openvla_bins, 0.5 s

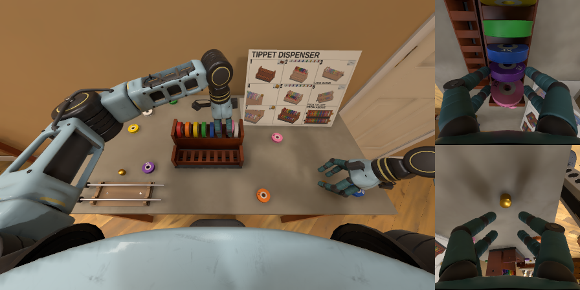R 372 116 496, -39 35 85, -35 80 -49, 35, tips 19 -26 131, 19 25 131, -19 26 131, -19 -26 131. L 26 -68 537, 13 52 84, 0 -85 53, 54, tips 19 35 131, 19 -35 131, -19 -35 131, -19 35 131. Base. Head 0 58. Camera 539, 0 -53 -85

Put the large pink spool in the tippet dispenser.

128 128 128 128 128 128 81 128 128 128 128 128 128 128 128 128 128 128 128 127 130 128 127 101 145 122 128 128 128 128 128 128 128 128 128 128 128 128 128 128 128 128 128
